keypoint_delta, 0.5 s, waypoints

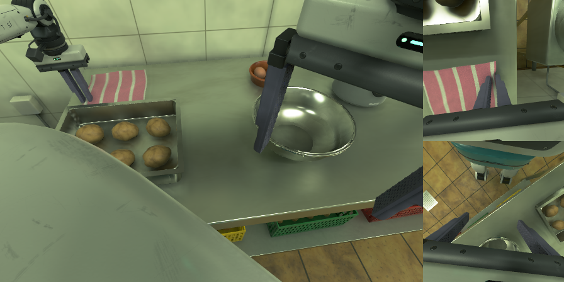R 121 200 125, 0 100 0, -80 0 60, 128. L -427 441 559, 2 100 1, -98 2 -20, 13. Camera 454, 0 77 64, 100 0 0

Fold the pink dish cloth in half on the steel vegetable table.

R500500501 L499503500507500502495500499
